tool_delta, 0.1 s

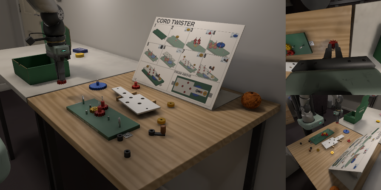R -311 302 930, 0 100 0, -62 0 78, 11. Camera 383, -1 38 93, 100 2 0

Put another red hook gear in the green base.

R501493500500500500489
